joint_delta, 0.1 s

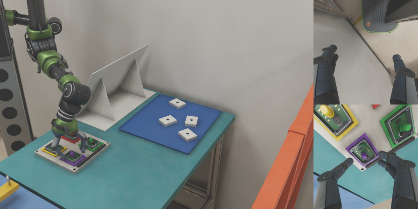R joints 74 -15 101 -34 -88 -80, 110 -509 912, 11 -5 -99, 98 15 10, 58, tips 0 -39 145, 12 37 147, -12 37 146. L joints -4 -49 124 0 -108 -1, 99 219 945, 12 -1 -99, -99 9 -12, 126, tips 0 75 145, 12 -74 147, -12 -74 147. Torso joints 832. Base. Camera 75 -1545 1695, 29 81 -50, 94 -33 1

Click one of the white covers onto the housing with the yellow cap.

R476533507501453498501t500500500i500500500m500500500 L498500500501500503500 B500500500
